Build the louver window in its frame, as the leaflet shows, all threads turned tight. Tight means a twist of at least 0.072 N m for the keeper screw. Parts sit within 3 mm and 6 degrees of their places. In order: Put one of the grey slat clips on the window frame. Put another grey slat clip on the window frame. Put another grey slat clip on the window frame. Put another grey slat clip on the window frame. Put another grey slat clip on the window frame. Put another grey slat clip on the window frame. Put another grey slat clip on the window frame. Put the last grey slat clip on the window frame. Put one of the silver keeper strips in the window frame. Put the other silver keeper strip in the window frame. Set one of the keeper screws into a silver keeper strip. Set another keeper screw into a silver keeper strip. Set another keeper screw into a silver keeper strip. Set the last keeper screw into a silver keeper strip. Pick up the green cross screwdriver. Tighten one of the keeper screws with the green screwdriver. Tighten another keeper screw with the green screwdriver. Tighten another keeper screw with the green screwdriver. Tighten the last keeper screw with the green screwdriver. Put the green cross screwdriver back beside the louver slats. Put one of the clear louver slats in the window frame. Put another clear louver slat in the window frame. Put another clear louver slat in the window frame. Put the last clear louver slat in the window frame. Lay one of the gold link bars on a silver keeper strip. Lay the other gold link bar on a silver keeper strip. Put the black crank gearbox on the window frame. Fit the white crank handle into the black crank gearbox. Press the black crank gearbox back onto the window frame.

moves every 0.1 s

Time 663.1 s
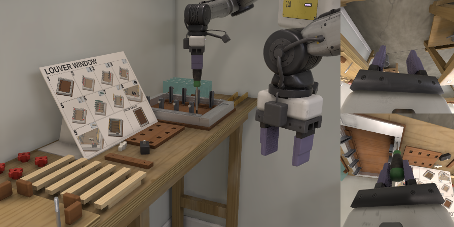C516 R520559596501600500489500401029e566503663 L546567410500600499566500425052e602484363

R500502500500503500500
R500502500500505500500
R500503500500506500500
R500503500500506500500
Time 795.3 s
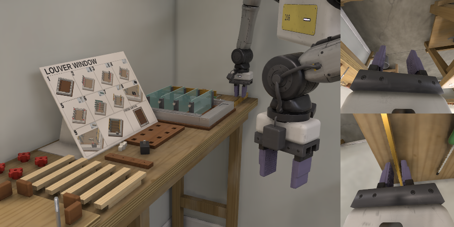C516 R576608685500600500411500545022e584482667 L546577410500600499566500425052e602494363

R501512501
R500509500
R500507500
hold
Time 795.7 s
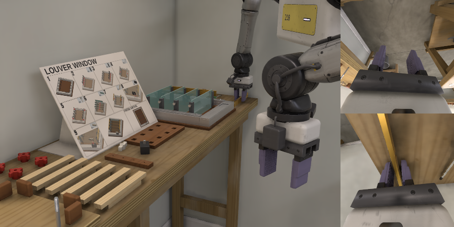C516 R576612685500600500411500545022e583486668 L546577410500600499566500425052e602494363

R500501500
hold
hold
R501501500
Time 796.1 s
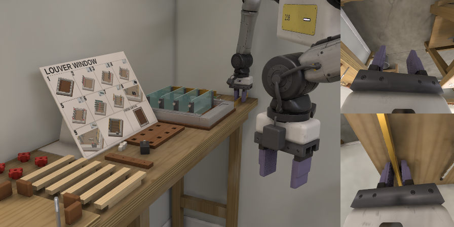C516 R576613685500600500411500545022e583487668 L546577410500600499566500425052e602494363

R501502500500501500479
hold
hold
hold
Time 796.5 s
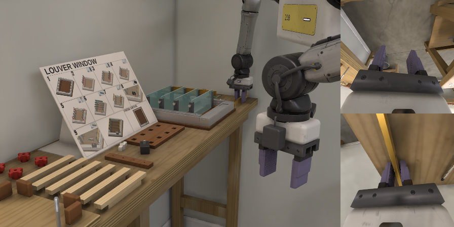C516 R576613685500600500411500546014e583487668 L546577410500600499566500425052e602494363

hold
hold
hold
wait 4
R500499499
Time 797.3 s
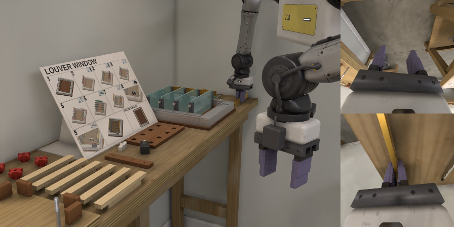C516 R576613685500600500411500546008e583487668 L546577410500600499566500425052e602494363

R500498499
R500497500
R499497500
R499497499
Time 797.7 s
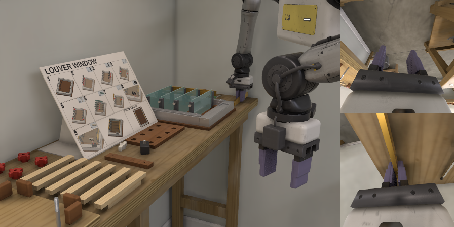C516 R576612685500600500411500546008e583486668 L546577410500600499566500425052e602494363

hold
R500497499
R500497499
R500497500
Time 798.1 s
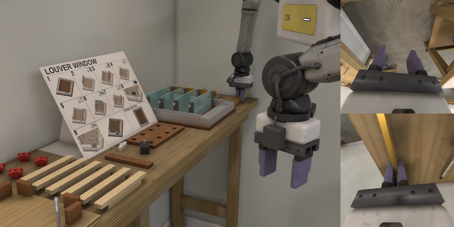C516 R576611684500600500411500546008e583485667 L546577410500600499566500425052e602494363

hold
R500499500
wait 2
R500496500
R499491499
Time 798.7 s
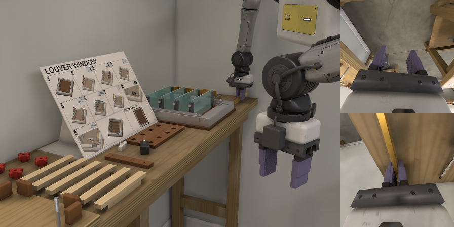C516 R576610684500600500411500546008e583484667 L546577410500600499566500425052e602494363

R499486499
R499483498500499500500
R497480496500497500500
R494478495500494500500
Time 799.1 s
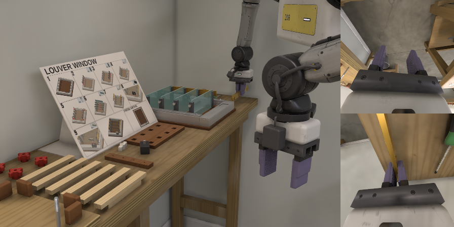C516 R575603683500600501410500544008e583477667 L546577410500600499566500425052e602494363

R491479494500491500500
R490481493499488500500
R489484492499486500500
R489486492500486500500
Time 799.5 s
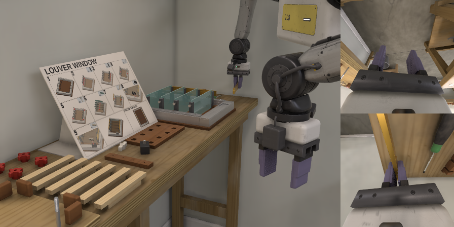C516 R571595680500600500404500529008e582469665 L546577410500600499566500425052e602494363

R489487491500486500500
R489486491500486500500
R489486492500487500500
R489486493500488500500
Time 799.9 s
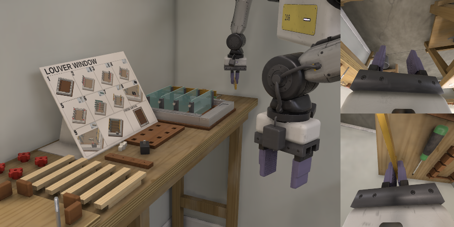C516 R566589677500600501400500509008e579463663 L546577410500600499566499425052e602494363

R491489493500489500500
R493491494500491500500
R494494496500493500500
R496496498500496500500
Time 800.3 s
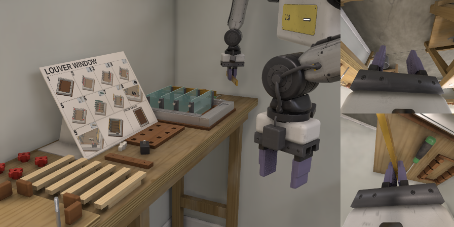C516 R563585674500600501400500495008e577460662 L546577410500600499566500425052e602494363

R498497499500498500500
hold
hold
hold
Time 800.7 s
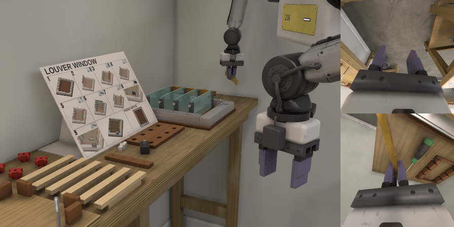C516 R563585674500600501400500493008e577459662 L546577410500600499566500425052e602494363

R498500497500499500500
R494500494500497500500
R490500491500495500500
R486499489500494500500e479498496
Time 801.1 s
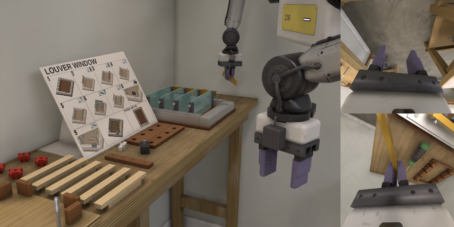C516 R560585671500600501401500488008e574459661 L546577410500600499566499425052e602494363

R482499485500492500500
R478499482500491500500
R477499481500490500500
R477499480499490500500e472498491
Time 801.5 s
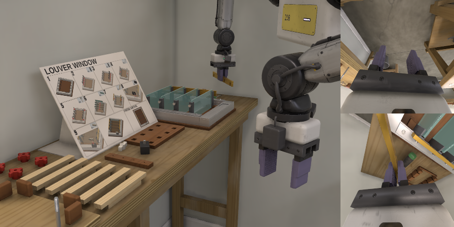C516 R551584664500600501403500474008e558457657 L546577410500600499566499425052e602494363

R476499478499489500500
R474499476500488500500e508503504
R472499475500486500500
R470499474500486500500
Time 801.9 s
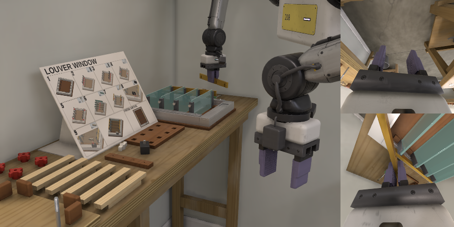C516 R541584655500600500409500459008e557458657 L546577410500600499566499425052e602494363

R470500474500487500500
R469500475500486501500
R468499475500486501500e490510499
R469499475500487500500
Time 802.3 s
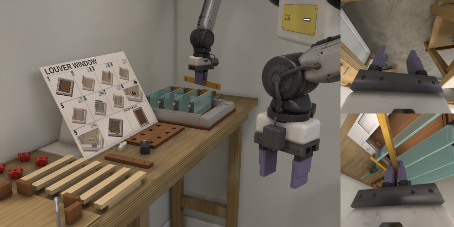C516 R526584642499600501421500439008e555462658 L546577410500600499566499425052e602494363

R469499475499487500500
R469500475499486500500
R469501475500486500500e484515498
R470500476500487500500
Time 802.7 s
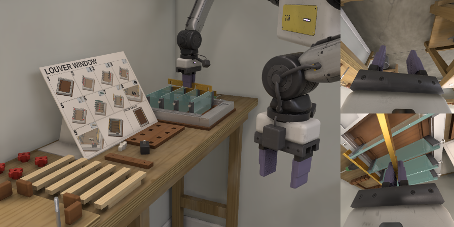C516 R513584632500600500435500424008e549468657 L546577410500600499566499425052e602494363

R471500477500487501500
R473500478500488501500e471502485
R475500478500489500500
R477500480500490500500
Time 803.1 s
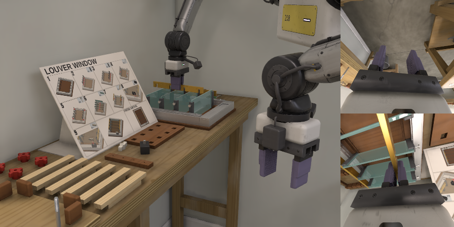C516 R501584622500600500449500414008e537470651 L546577410500600499566499425052e602494363

R481500481500493500500
R484501482499496500500
R486503484
R489506487
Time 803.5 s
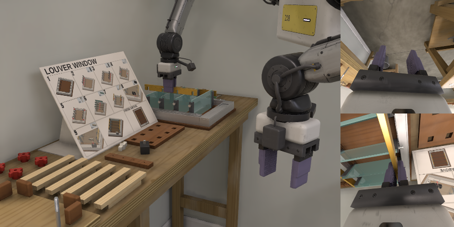C516 R495586615500600500453500412008e528470645 L546577410500600499566499425052e602494363

R492508491
R496510496
R499509500
R500507501
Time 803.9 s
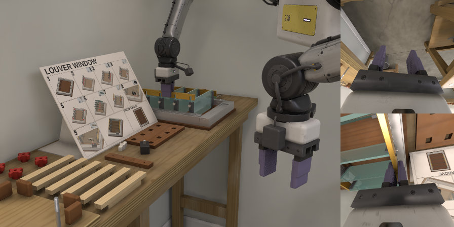C516 R493589613500600500453500412008e524473643 L546577410500600499566499425052e602494363

R500504500
hold
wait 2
R499500500
R498500500
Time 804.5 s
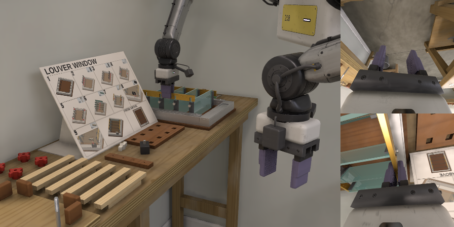C516 R493590613500600500453500412008e524474642 L546577410500600499566500425052e602494363

R498501499
R499503499e494500495
R500504500
R500504500e491497490
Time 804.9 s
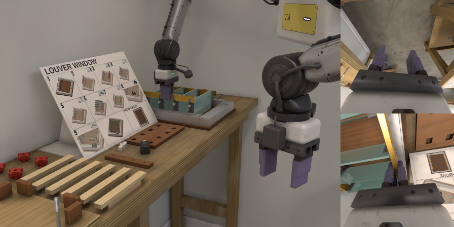C516 R493592613500600500453500412008e522474641 L546577410500600499566499425052e602494363

hold
R500500501501499500500
R500500502e496498497
R500502501500500500500e493497493
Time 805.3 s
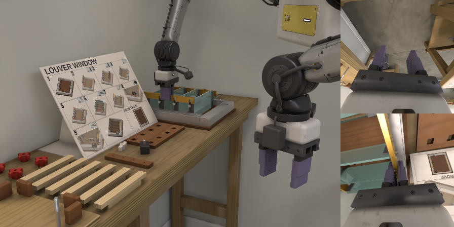C516 R493592613500600500454500411008e520473638 L546577410500600499566500425052e602494363

R500503500e489495487
R500503500e485493480
R500501499e481490474
R499501500e479490469
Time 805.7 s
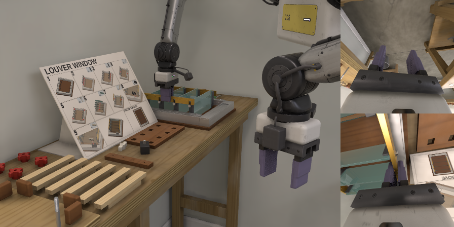C516 R493594613500600500454500411008e513470630 L546577410500600499566500425052e602494363

Re484492474
hold
hold
hold
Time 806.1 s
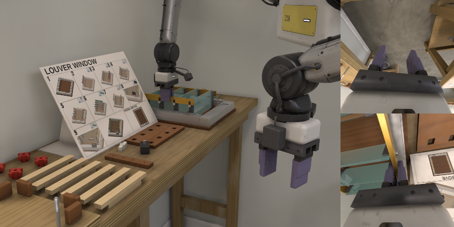C516 R493594613500600500454500411008e509468624 L546577410500600499566500425052e602494363

hold
hold
Re503502506
Re504502508
hold
